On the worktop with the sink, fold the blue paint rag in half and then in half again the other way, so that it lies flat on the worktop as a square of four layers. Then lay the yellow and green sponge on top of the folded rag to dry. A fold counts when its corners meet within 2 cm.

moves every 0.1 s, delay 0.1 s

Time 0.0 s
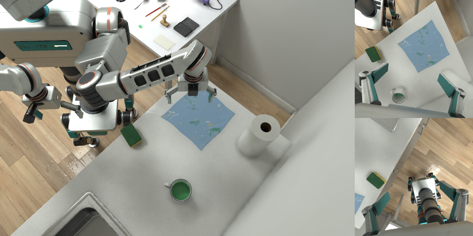C565 R389714349500600500400500496144e305647359 L513705362500600500600500504144e435669353

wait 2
L502500502501500500500
L506499506502500499500
L510499510504500499500
L515498515506500498500e514510497
L519498519508500497500e518514496
L523496524511500497500e522517496
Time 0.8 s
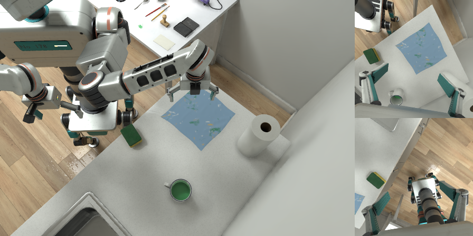C565 R388714349500600500400500496144e305647359 L517705365502600505600498504144e439671352

L526494530513499497500e527518497
L529492535515499496500e533520498
L531489540517499496500e535523499
L532485544520499496500e538524501
L532481549523498497500e541528503
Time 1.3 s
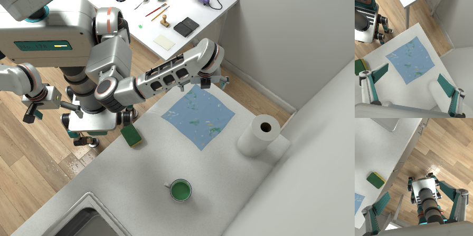C565 R388714349500600500400500496144e305647359 L528702379507597525600492504144e452679351

L531477552525498497500e545530506
L530472554528497498500e547531509
L527465555530496499500e551533514
L523459555533495500500e553535518
L519453552535493501500e554536523
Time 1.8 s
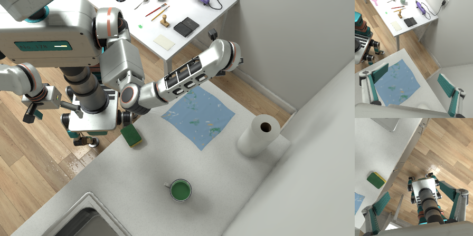C565 R388714349500600500400500496144e305647359 L540692398508583555599488503144e468688354

L514448548537492502500e553536527
L509442543539490503500e553535532
L504437536540487505500e553533538
L499434526541485506500e553530543
L495434516541482507500e551527548
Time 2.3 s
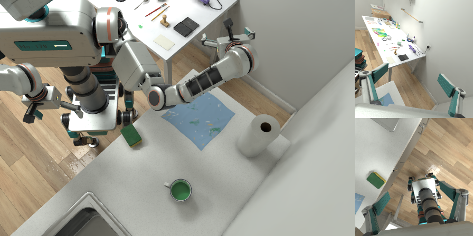C565 R388714349500600500400500496144e305647359 L546670418497544590599488509144e490702365

L491435504542479507500e548523551
L489438493542476507500e546519556
L488443482541473507500e543514559
L488450472540471507500e541509562
L490458463539468505500e536502563
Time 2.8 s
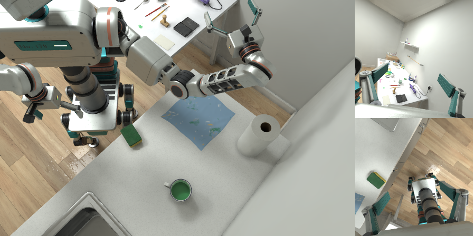C565 R388714349500600500400500496144e305647359 L542641418463481591593484534144e513711390

L492467457538466504500e533497563
L496477453536464501500e528489562
L501487451534463499500e523484560
L506497452533463497500e520480558
L510505455531463495500e515477556
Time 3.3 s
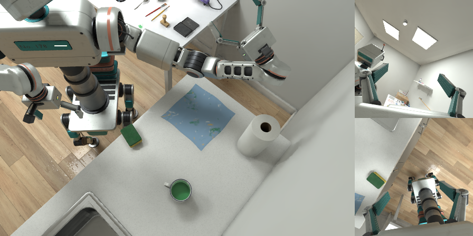C565 R389714349500600500400500496144e305647359 L540630400430443544569461561144e525707414

L514512460530463493500e513474553
L518516465528464491500e509470549
L521520472526466489500e505466544
L524522479525468487500e502464539
L525522487523470486500e499464535
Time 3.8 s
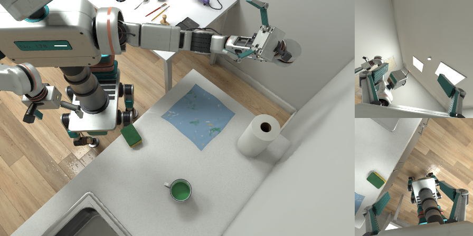C565 R389714349500600500400500496144e305647359 L546635386418445486534432565144e528698431

L526521494522472485500e496465530
L526519499520474485500e495466526
L525517503519476486500e496467524
L523514507517479486500
L521511509516481487500
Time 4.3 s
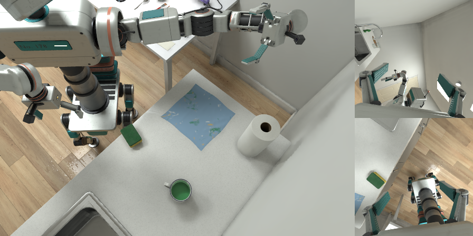C565 R388714349500600500400500496144e305647359 L556644382424473440495412547144e527684443

L519508510514484488500
L516506511512486489500
L513505510510489491500
L511503509508491493500
L508502507506494495500
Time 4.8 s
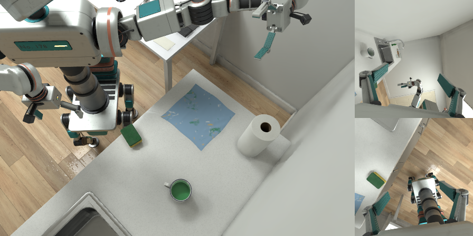C565 R388714349500600500400500496144e305647359 L564647387439500421469408524144e525673450

L505501505504496496500
hold
L501500501501499499500
hold
hold
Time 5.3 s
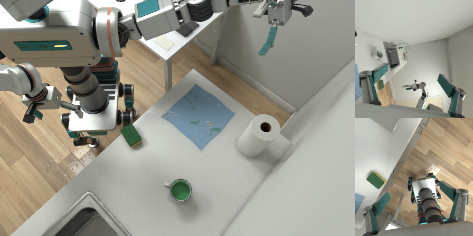C565 R388714349500600500400500496144e305647359 L566648389443506418464408518144e524671450

hold
L500509500503499498495
L500519499507499496485
L500532499512498493500
L500542498517497491490
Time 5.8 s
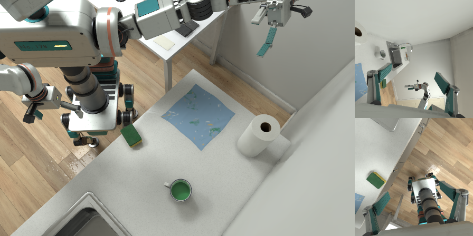C565 R388714349500600500400500496144e305647359 L566651388444511418462409514129e524671452

L500549498519496489500
L500552499520495489490
L501553499521495489500
L501553499521495489490e492494524
L501553499521496488500
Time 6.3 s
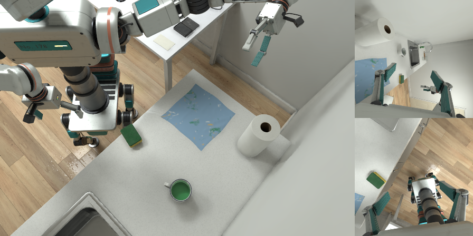C565 R389714349500600500400500496144e305647359 L567674387454544423447416484098e521673464

L501553499521496488490
L501553499521496488500
L501553499521496488490
L501552499521496488500
L501552499521495488490
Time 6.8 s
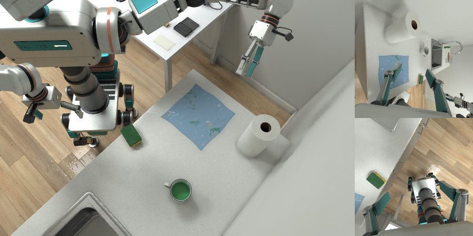C565 R389714349500600500400500496144e305647359 L567694387466569436437433461078e519670470

L501552499521495488500
L501552500521495488489e497495503
L501551500520496488500
L501551499520496489490
L501551499520496489500
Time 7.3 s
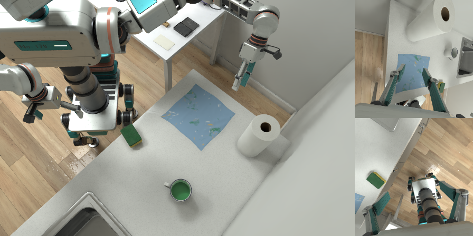C565 R388714349500600500400500496144e305647359 L567716386484589458431459440052e517667472

L500551499521496489490
L500549498521496488500
L501548497520496488496
L501549494516497490500
L500550491512497493500
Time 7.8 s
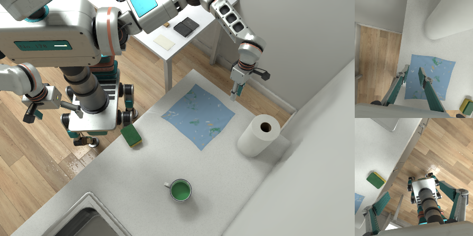C565 R388714349500600500400500496144e305647359 L568736386501599486431490429032e519664465

L499546488507498496500e511517481
L499538487
L500524490
hold
hold
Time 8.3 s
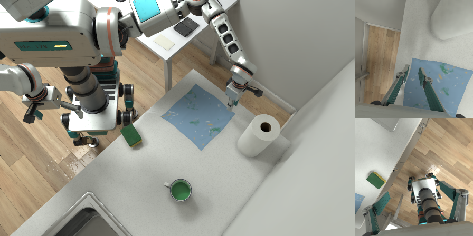C565 R389714349500600500400500496144e305647359 L567753381506600494432500427032e523670457

hold
hold
L503510497
L507518495
L509526494
L509527495
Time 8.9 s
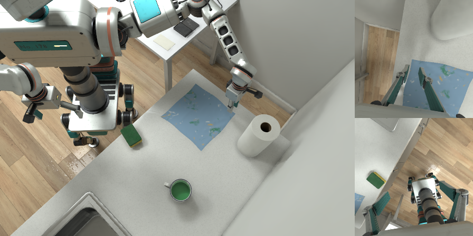C565 R388714349500600500400500496144e305647359 L568755380506600494432500427032e523672455

L505526496
L502521498
L500514499
hold
hold
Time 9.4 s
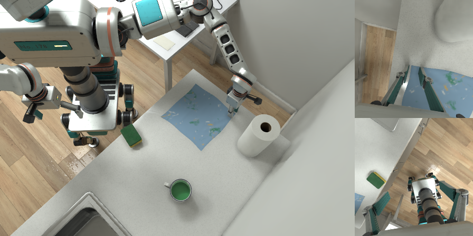C565 R388714349500600500400500496144e305647359 L570764379506600494432499427032e525676452

hold
L499503499500500500494
L498503498501500499488
L497503497
L497503496501500499488
L497503496
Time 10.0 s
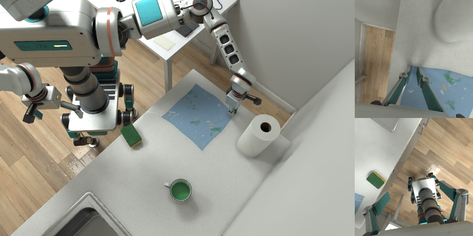C565 R388714349500600500400500496144e305647359 L570765378506600494432500427019e525676452

L497502496500500500496
L496503496
L496502496
hold
hold
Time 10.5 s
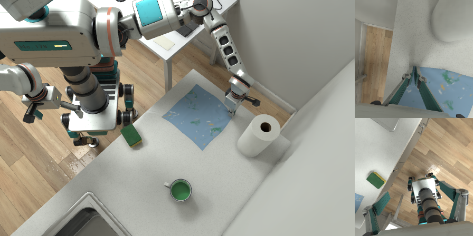C565 R388714349500600500400500496144e305647359 L569765377506600494432500427006e525677452

hold
L499502500500500500495
hold
hold
L500502500
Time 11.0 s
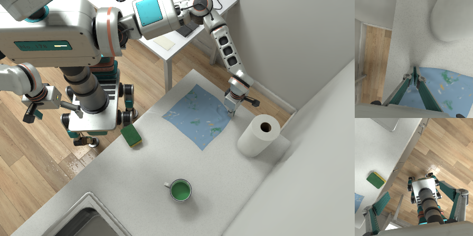C565 R388714349500600500400500496144e305647359 L568765376507600494432500426002e525677452

L500500499
L498490498
L496477495
L492462491503501498500
L487453486506501495500e499491491
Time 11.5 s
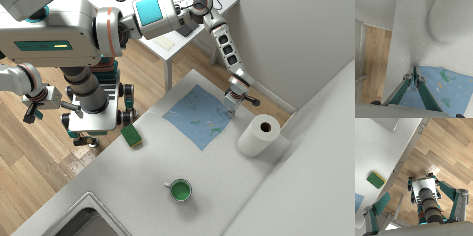C565 R389714349500600500400500496144e305647359 L567761375507600494432500427002e525676452

L482451479509500492500
L479455475511500490500
L477464473511500491500e503500468
L477473473510500491500e503502466
L477480474509499492500
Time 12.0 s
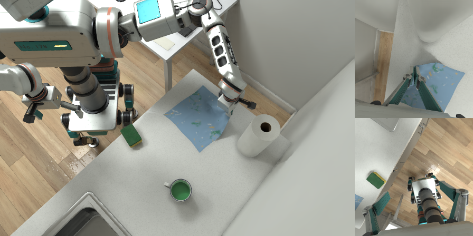C565 R388714349500600500400500496144e305647359 L558741365519598508433519429002e525673442

L478486474508499493500
L477490473507500493500
L475493471507500493500e485469456
L472499467508500492500e477462446
L468506462510500491500e472467435
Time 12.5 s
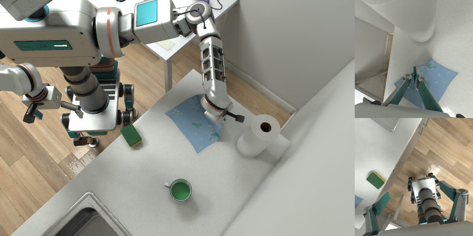C565 R389714349500600500400500496144e305647359 L550737356529594519436534431002e523667429

L467514461510501491500
L469520465509501492500
L479518476506501495500
hold
L496504496
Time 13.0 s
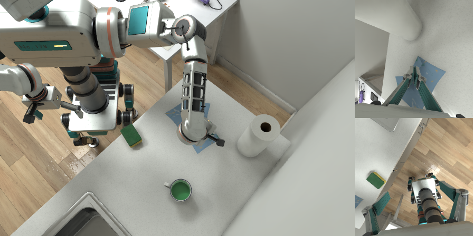C565 R388714348500600500400500496144e305647359 L538743342540586531441550437002e511658403

hold
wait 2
L500500500
L500500499500500499500
L496504495501503498500
L491508489502507497500
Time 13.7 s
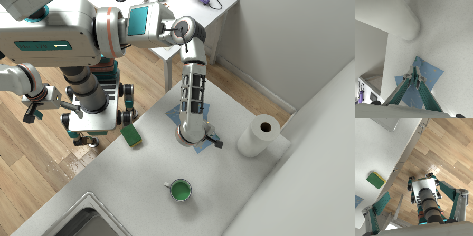C565 R388714349500600500400500496144e305647359 L537743342540586530441550437002e510658401

L484514482504512496500
L480517478505515495500
L480521479505513494500
L483523481505509494500
L486526484505505494500
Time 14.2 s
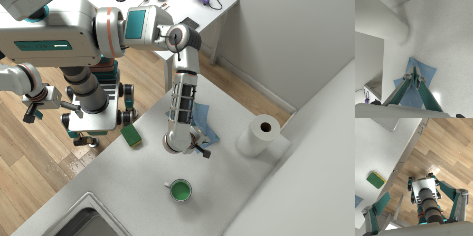C565 R388714349500600500400500496144e305647359 L532749335550582528436557449002e506659393

L489528487504502494500
L490528490503501496500
L493524492
L495517495
hold
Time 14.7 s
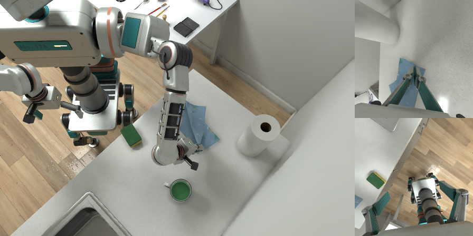C565 R388714349500600500400500496144e305647359 L527759330557576531438564455002e499664380

hold
hold
hold
L500499500500500500515
hold
L498497499
